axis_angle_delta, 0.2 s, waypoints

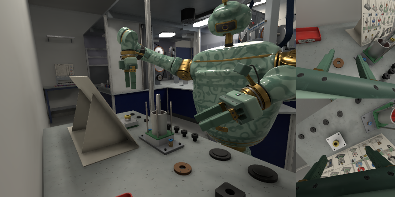R 481 -280 1059, 2 1 -100, 37 93 1, 100. L 532 111 986, 60 -67 -43, -74 -67 0, 57. Base. Camera 893 317 1125, -64 -74 -18, -75 66 -5

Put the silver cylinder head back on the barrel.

right position: -0.4 -3.8 -3.6; rotation: -0.12 0.00 0.99 4.0
left position: 0.0 0.0 0.0; rotation: 0.65 0.35 0.67 0.1
base: 0.0 0.0 0.0
